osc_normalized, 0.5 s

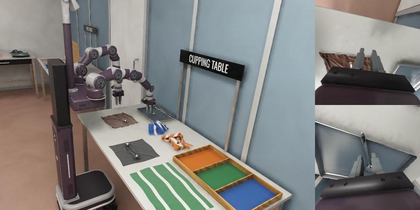R 600 -27 56, 8 4 -100, -47 88 0, 26. L 399 205 83, 0 0 -100, 100 -1 0, 22. Base. Camera -451 -1715 885, 52 77 -36, 84 -54 6

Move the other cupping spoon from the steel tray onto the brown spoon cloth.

[-0.012, -0.057, -0.100, -0.002, 0.005, -0.048, 0.48, 0.000, 0.000, 0.000, 0.000, 0.000, 0.000, 0.53, 0.000, 0.000, 0.000]
